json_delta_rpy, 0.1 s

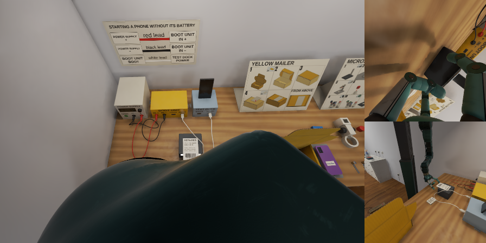R 156 -171 25, 57 -51 -64, 48 -43 76, 82, tips 0 29 106, 52 30 152, -51 30 152. Base. Head -42 62. Camera 78 -43 813, 35 -31 -88, -67 -74 0

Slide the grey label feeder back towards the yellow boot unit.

{"arm": {"position": {"x": 7.0, "y": -6.6, "z": -0.4}}}
